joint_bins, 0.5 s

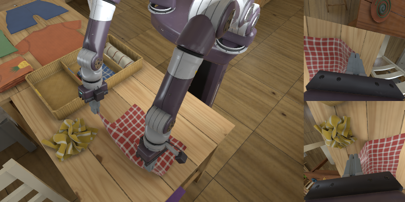R joints -17 58 4 78 0 27 -74, 584 -33 168, 22 7 -97, -98 0 -22, 1. L joints 10 56 4 84 0 22 -99, 584 278 166, 24 4 -97, 97 0 24, 2. Torso joints 817. Base. Camera 742 462 831, -42 -44 -79, -72 69 -1

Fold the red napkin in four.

126 120 125 168 130 88 127 0 128 104 158 148 129 92 127 7 129 128 128 128
